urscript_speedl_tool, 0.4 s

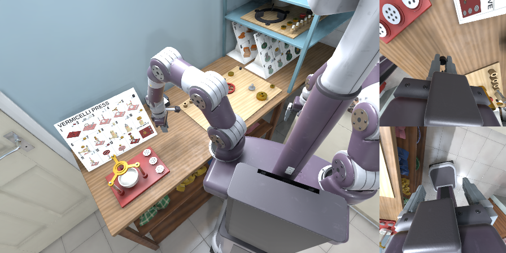R 410 766 575, 0 100 0, 90 0 -43, 94. L -229 834 635, -1 100 1, 5 -1 100, 17. Base. Camera 948, -9 79 60, 99 12 0

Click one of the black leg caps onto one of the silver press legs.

speedl(in_tool([0.003, 0.002, 0.001, 0.00, 0.00, 0.00]), a=5) # right
rq_move(0) # right
speedl(in_tool([-0.003, 0.002, -0.001, 0.00, 0.00, 0.00]), a=5) # left
rq_move(234) # left
set_base([-0.041, 0.020, 0.000])
